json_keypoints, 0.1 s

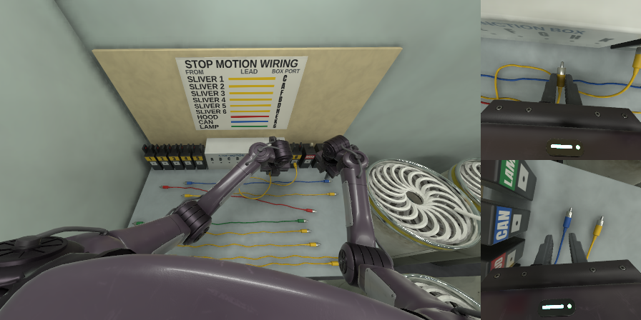R 588 -295 66, 13 -22 -97, -86 -51 0, 26. L 552 -50 71, 26 5 -96, 19 -98 0, 13. Base. Head 10 52. Camera 131 11 680, 60 11 -79, 17 -98 0
{"right": {"points": [572.6, -268.3, 181.8, 607.8, -283.0, 65.7, 568.1, -306.8, 65.9]}, "left": {"points": [520.5, -56.2, 187.2, 554.8, -66.6, 71.5, 548.6, -34.0, 71.4]}, "base": [0.0, 0.0, 0.000], "head": [0.175, 0.906]}

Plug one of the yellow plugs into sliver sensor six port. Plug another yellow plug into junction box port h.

{"right": {"points": [577.5, -275.8, 171.5, 610.2, -294.9, 55.3, 567.6, -313.1, 55.5]}, "left": {"points": [528.8, -64.5, 184.8, 562.1, -68.8, 69.1, 558.3, -48.8, 69.1]}, "base": [-0.2, 0.0, 0.000]}
